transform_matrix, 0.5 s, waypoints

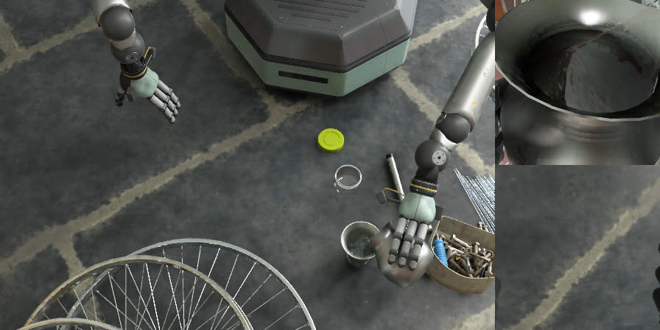R 520 -354 226, 0 0 -100, 0 100 0, 126, tips 0 -75 145, 23 74 147, 0 74 147, -23 74 147. L 766 334 188, 85 -7 -51, -50 13 -85, 111, tips 0 68 144, 23 -54 147, 0 -61 147, -23 -57 147. Camera 1377 206 1587, -47 -17 -86, -25 97 -6
right matrix: -1.000 -0.001 -0.002 0.520 -0.001 1.000 0.000 -0.354 0.002 0.000 -1.000 0.226; gripper: 0.126; thumb: 0.000 -0.075 0.145; index: 0.023 0.074 0.147; middle: 0.000 0.074 0.147; ring: -0.023 0.074 0.147
left matrix: -0.129 -0.504 0.854 0.766 -0.989 0.128 -0.074 0.334 -0.072 -0.854 -0.515 0.188; gripper: 0.111; thumb: 0.000 0.068 0.144; index: 0.023 -0.054 0.147; middle: 0.000 -0.061 0.147; ring: -0.023 -0.057 0.147

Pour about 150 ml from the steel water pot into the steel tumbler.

right matrix: -1.000 -0.001 0.000 0.520 -0.001 1.000 0.000 -0.354 0.000 0.000 -1.000 0.226
left matrix: -0.128 -0.490 0.862 0.765 -0.986 0.159 -0.056 0.333 -0.109 -0.857 -0.504 0.193; gripper: 0.097; thumb: 0.000 0.035 0.147; index: 0.023 -0.039 0.148; middle: 0.000 -0.047 0.148; ring: -0.023 -0.041 0.148
